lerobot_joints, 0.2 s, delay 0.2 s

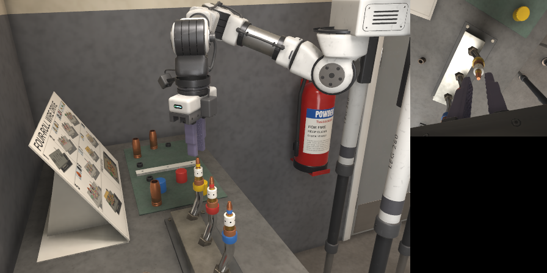R joints 27 109 -84 116 -70 87 117, 591 236 208, 0 0 -100, -46 -89 0, 20. Torso joints 659. Base. Camera 534 868 494, 5 -92 -38, -100 -5 -3
{"j1.pos": 27.2, "j2.pos": 109.4, "j3.pos": -83.6, "j4.pos": 116.4, "j5.pos": -69.5, "j6.pos": 87.1, "j7.pos": 116.9, "grip.pos": 18, "t1.pos": 658.7, "forward.pos": 0.0, "left.pos": 0.0, "turn_left.pos": 0.0}

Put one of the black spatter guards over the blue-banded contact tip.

{"j1.pos": 34.1, "j2.pos": 107.5, "j3.pos": -81.8, "j4.pos": 114.6, "j5.pos": -70.6, "j6.pos": 90.0, "j7.pos": 107.0, "grip.pos": 27, "t1.pos": 659.5, "forward.pos": 0.0, "left.pos": 0.0, "turn_left.pos": 0.0}
